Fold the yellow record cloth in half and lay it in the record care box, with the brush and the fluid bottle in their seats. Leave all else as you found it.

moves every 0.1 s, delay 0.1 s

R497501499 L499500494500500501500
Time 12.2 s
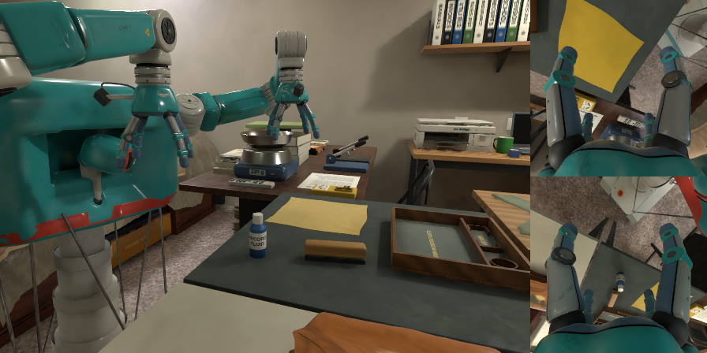C514 R456525396500600499561501579126t500427623i572500623m500572623r428500623e426490325 L523519462506600502437505422126t500573623i573500623m500427623r427500623e508495520

B500500502
B500500506
B499500514
B499500522
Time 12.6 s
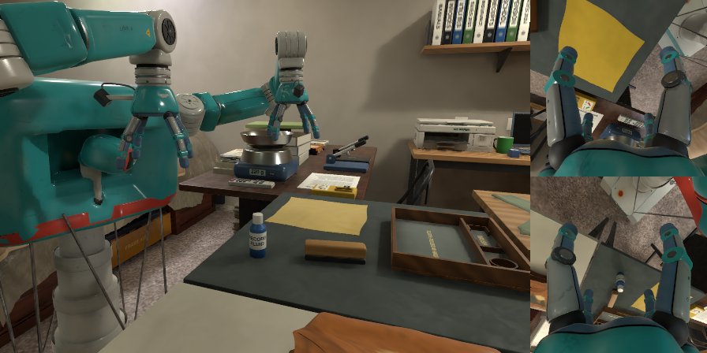C514 R456525396500600499561501580126t500427623i572500623m500572623r428500623e427490325 L523520462504600502438503421126t500573623i573500623m500427623r427500623e508495520

L497499495 B499501529
R499501499 B499502536
L499500494 B498503541
R499501499 L500500494499499502500 B498504546
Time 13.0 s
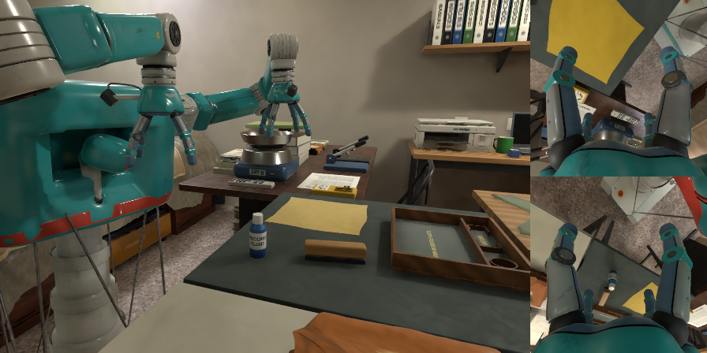C514 R457525402500600499553501585126t500427623i572500623m500572623r428500623e434490327 L518520474504600502445503416126t500573623i573500623m500427623r427500623e499495529

B498505553
L500500494 B498507557
R500501499 B497508563
B497510568
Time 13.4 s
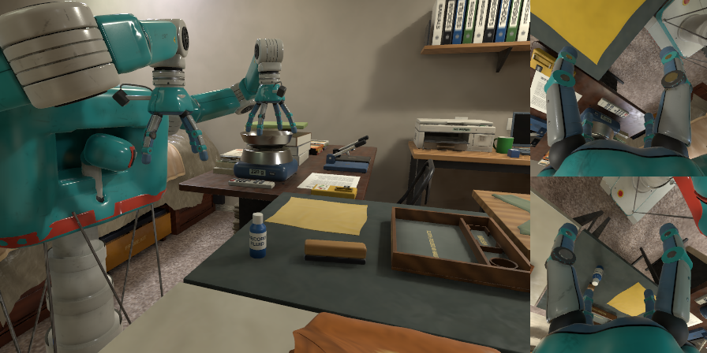C514 R459525411500600499540501592126t500427623i572500623m500572623r428500623e447490334 L508520492503600502460503409126t500573623i573500623m500427623r427500623e482495543

B496512571
L501500494500499501500 B496515576
B496517580
B496519584
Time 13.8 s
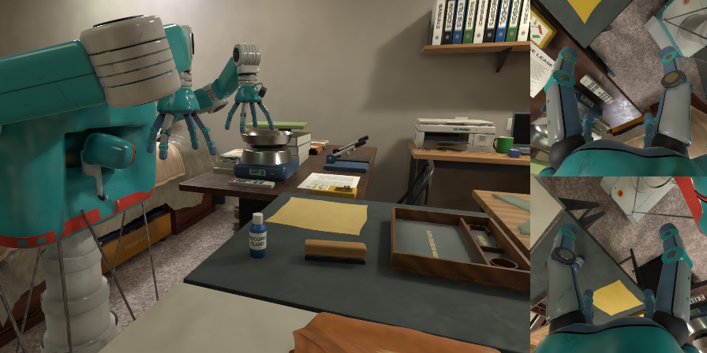C514 R460525424500600499520501598126t500427623i572500623m500572623r428500623e463490345 L490520513502600503480503402126t500573623i573500623m500427623r427500623e455495557

B497522585
B498525588
R499500499 B499527587
B500530587
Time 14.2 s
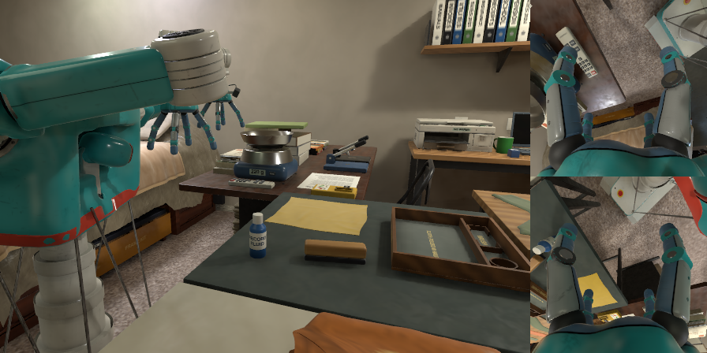C514 R456525439501600499496501600126t500427623i572500623m500572623r428500623e478490363 L465520532502600503503503400126t500573623i573500623m500427623r427500623e420495567

L503499495 B501532590
R500501499 B502535583
B504539576
B509542572
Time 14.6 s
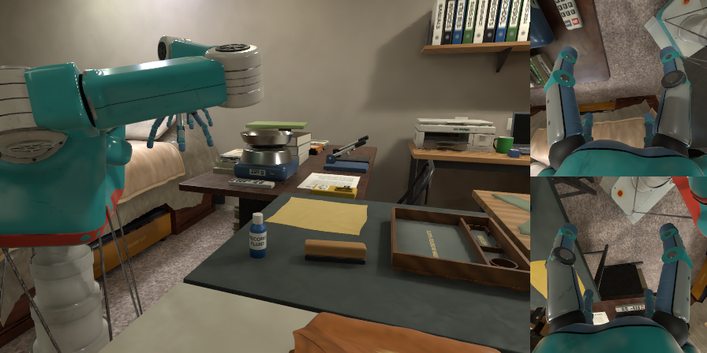C514 R453526453499600499470501595126t500427623i572500623m500572623r428500623e490490386 L436521545499600503530503405126t500573623i573500623m500427623r427500623e378494566

L488497498500500499500 B509544574
L494499499 B505545578
L496497494 B506548574
R498500497 L497498497501500500500 B509551568
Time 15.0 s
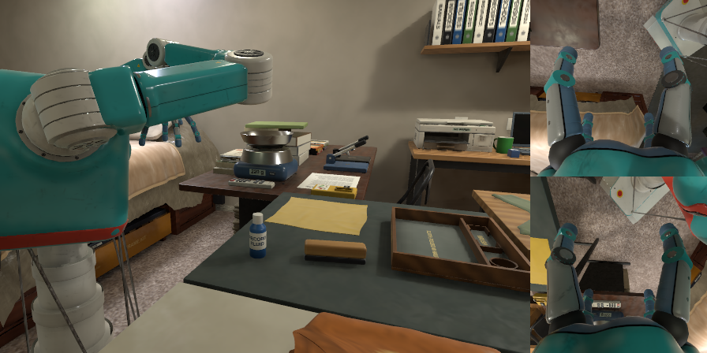C514 R442525464501600500449501586126t500427623i572500623m500572623r428500623e494488410 L407520550499600503550503413126t500573623i573500623m500427623r427500623e343490556

L499504505 B503549562
L494498496 B497547569
L488492488 B507551576
B515555572
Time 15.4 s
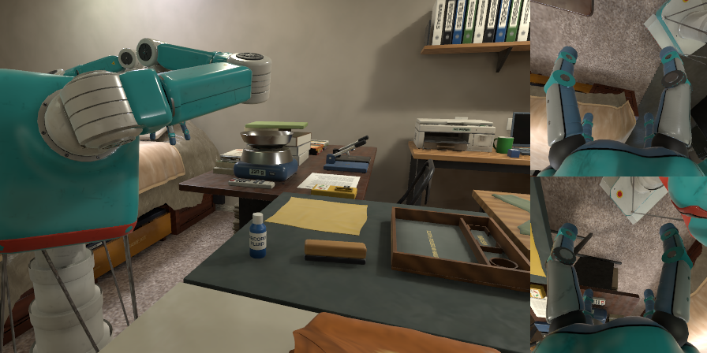C514 R434523468502600501436500577126t500427623i572500623m500572623r428500623e494487424 L384518548499600505563505422126t500573623i573500623m500427623r427500623e320487544

B506549541
B501548529
L489494494 B504553525
L486513520 B501555521
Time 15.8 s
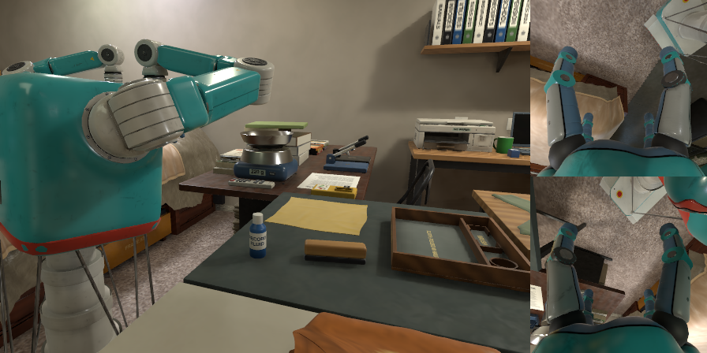C514 R432524476500600502426499567126t500427623i572500623m500572623r428500623e493487447 L374517547497600506573506432126t500573623i573500623m500427623r427500623e302485532

L485506505e509517514 B496555523
L486494488e508512512 B497556520
Le509517516 B503558511
L489509507499500500500 B510558501
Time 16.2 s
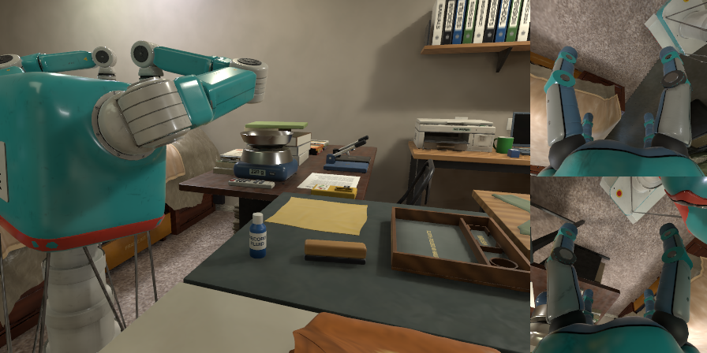C514 R428525481501600500423501564126t500427623i572500623m500572623r428500623e490486453 L366519550497600504576505436126t500573623i573500623m500427623r427500623e296480523

R500499496 Le510529525 B521557494
B535558491
B545557489
B552556488
